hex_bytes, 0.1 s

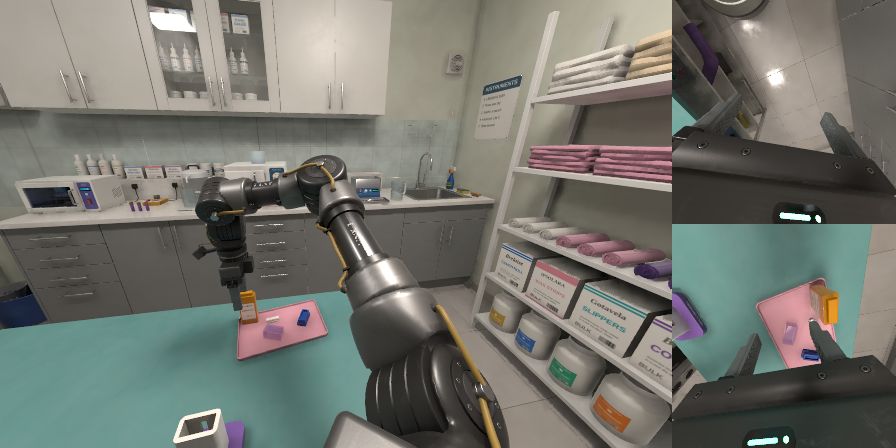R -262 396 509, 0 100 0, -21 0 98, 68. L -548 294 -319, 0 100 0, -44 0 -90, 110. Base. Head -64 20. Camera 557, 0 34 94, 100 0 0

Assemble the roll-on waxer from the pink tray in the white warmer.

7FA8B781D8008008008C2800800800800800800000800800800800800
